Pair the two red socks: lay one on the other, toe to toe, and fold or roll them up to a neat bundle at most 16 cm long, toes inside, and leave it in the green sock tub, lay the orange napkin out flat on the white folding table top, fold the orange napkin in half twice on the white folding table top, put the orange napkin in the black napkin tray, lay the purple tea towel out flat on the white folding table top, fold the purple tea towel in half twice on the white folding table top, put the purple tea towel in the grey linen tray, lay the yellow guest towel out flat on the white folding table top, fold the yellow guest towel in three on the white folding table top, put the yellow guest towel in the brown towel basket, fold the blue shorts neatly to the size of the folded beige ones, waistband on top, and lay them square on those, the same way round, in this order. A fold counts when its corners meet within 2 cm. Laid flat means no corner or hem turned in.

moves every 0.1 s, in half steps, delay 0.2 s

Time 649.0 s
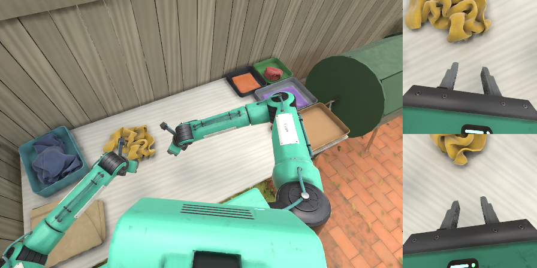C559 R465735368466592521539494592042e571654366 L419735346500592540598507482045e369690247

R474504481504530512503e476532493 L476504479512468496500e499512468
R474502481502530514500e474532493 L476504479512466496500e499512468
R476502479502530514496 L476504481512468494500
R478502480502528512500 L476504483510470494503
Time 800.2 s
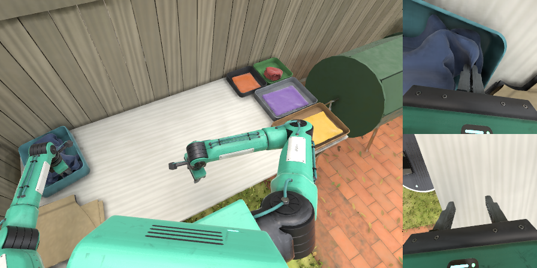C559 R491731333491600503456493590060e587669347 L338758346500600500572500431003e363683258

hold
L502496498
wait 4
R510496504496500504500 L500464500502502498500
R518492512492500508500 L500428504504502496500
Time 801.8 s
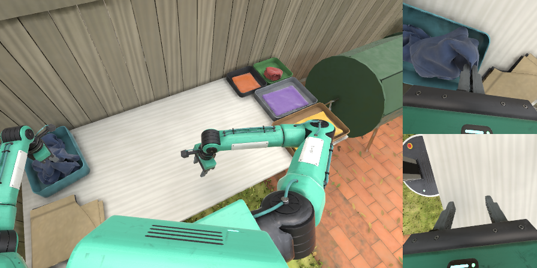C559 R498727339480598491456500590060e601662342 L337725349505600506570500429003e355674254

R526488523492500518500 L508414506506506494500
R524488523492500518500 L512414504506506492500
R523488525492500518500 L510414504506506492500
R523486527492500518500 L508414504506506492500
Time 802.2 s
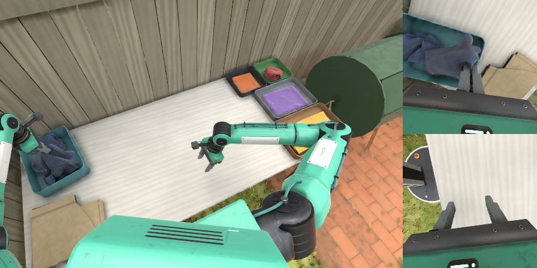C559 R503725344469594485456500590060e609657337 L338707351510599510567500426003e352667255

R523486527492500518500 L508416502506506492500
R523486527492500518500 L506414500506506492500
R523486525492500518500 L506414502506506492500
R523486525492500518500 L508412506506506492500
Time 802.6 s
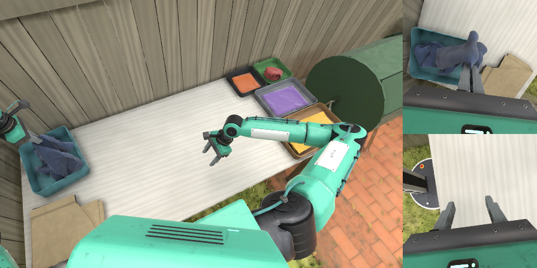C559 R508723350457588479456500590060e617653332 L340689352516598514564500423003e351662257

R521488524492500518500 L520416508506506492500
R519488528492500516500 L532420511506506492500e502464522
R517490528494500516500 L538422511506506490500e498456516
R517490526494500514500 L538422511506506490500e496448510
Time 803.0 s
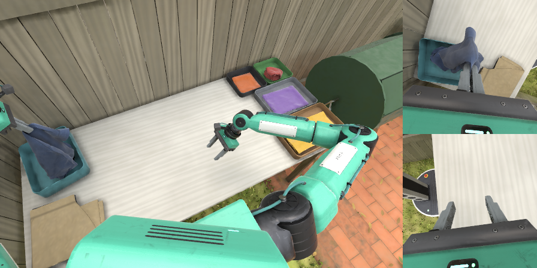C559 R512720356446580473456500590060e621650328 L343671354522596517561500421003e350655260

R517488524492500514500 L540422509508506490500e496448512
R515488524492500516500 L542424509508506490500e502456516
R515488526494500516500 L540424509506508490500e506454516
R515488528494500514500 L540424509506508490500e508454518
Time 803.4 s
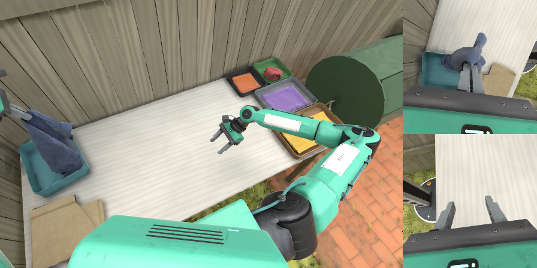C559 R516718362438572469456500590060e622650327 L351655357529593520557500418003e349645262

R517490528494500514500 L540424507508506490500e508460518
R517490526494500516500 L542426505508506490500e506458514
R513490526494502514500 L550436505506506492500e508464514
R509492524494500514500 L560452503504506492500e512480518
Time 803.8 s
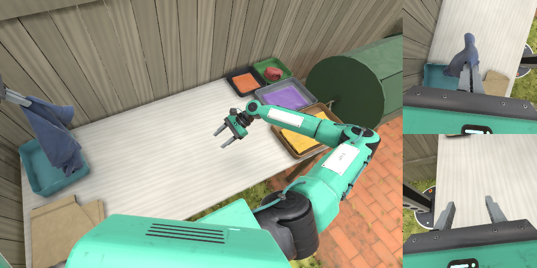C559 R520716369430563466456500590060e622650327 L360640359536590523553500415003e350636265

R507494526494500514500 L568464505502506494500e517492524
R505494528494500512500 L568466507502506494500e517492526
R507494526494500512500 L568466507502504494500
R505492524494500512500 L568464505504504494500
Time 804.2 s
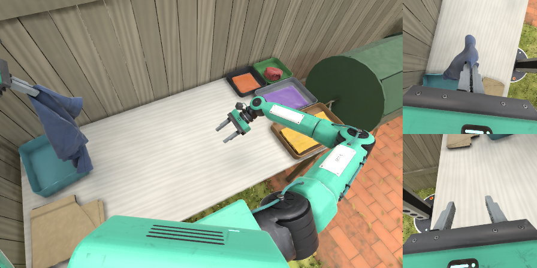C559 R522715375424553463456500590060e621653327 L373630361541588524549500413003e351631268

R505492524494500512500e478514516 L570462504504506494500
R505494526494500512500 L568462501504506494500
R505494526494500512500 L566464503504504494500
R505494524496500512500 L566468505502504494500
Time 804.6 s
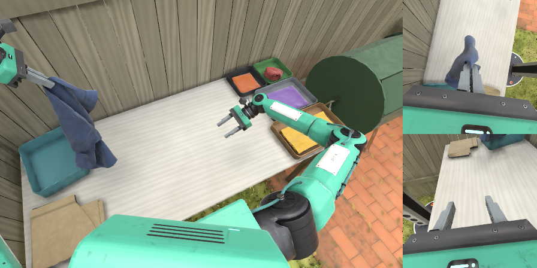C559 R523714381420544460456500590060e617657330 L388623363545586524546500411003e355629272

R502494514498500508500 L564474501
L560484491502502498500
L556490485
R498496496 L554490483
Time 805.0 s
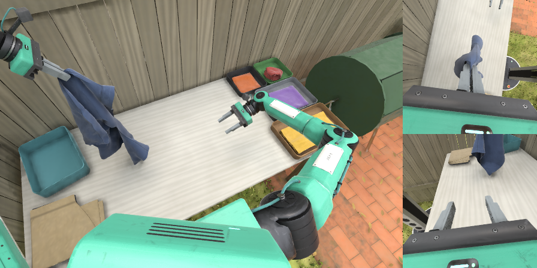C559 R524713386417537459456500590060e614660332 L402618365548584524544500410003e359627278

L556490483500500498500
L558492485
L556492485
L552492483
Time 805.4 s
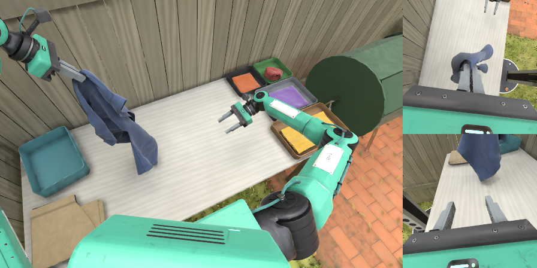C559 R524713386417538459456500590060e614660332 L414616362549584524545500410003e361628280

L552492483e512492512
L552494483
L554492485
L552494487
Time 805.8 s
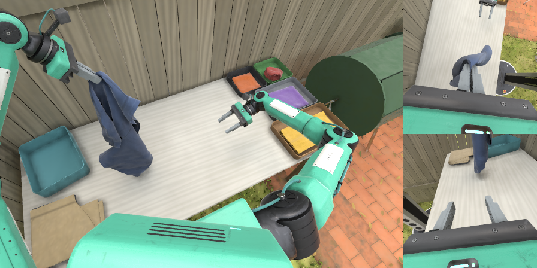C559 R524713386417538459456500590060e614660332 L426615360548584524545500410003e364628282

L532492491
hold
hold
hold
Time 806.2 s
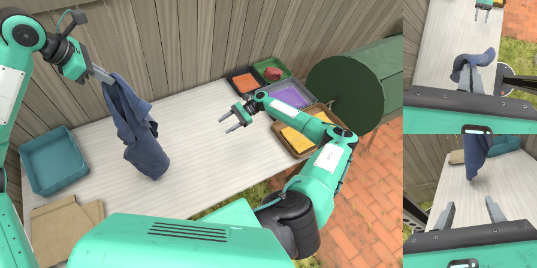C559 R524713386417538459456500590060e613660332 L435615358548584524544500410003e367627285

hold
hold
R500496496
R500496494 L498496494
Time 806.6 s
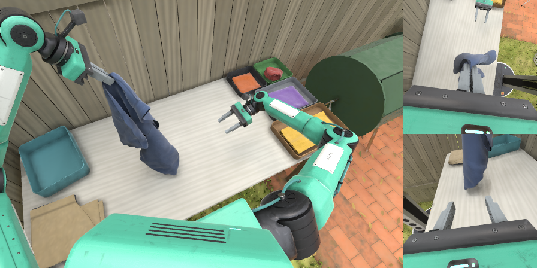C559 R524713386417538459456500590060e613659332 L435615358549584524544500410003e367627285

hold
R498496494
hold
hold
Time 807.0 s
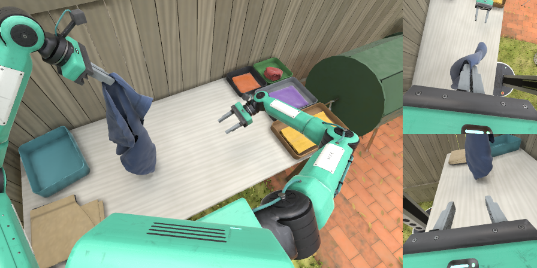C559 R524713385417538459456500590060e614659332 L435614358549584524544500410003e366627285

hold
hold
hold
hold
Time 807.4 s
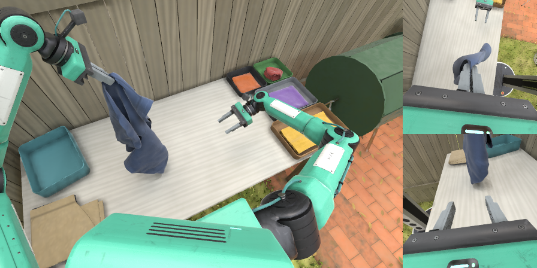C559 R524713385417538459456500590060e614659332 L435614358549584524544500410003e366627285

hold
hold
hold
hold
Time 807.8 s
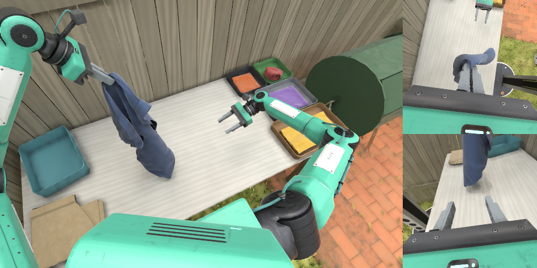C559 R524713385417538459456500590060e614659332 L435614358549584524544500410003e366627285

hold
hold
hold
hold
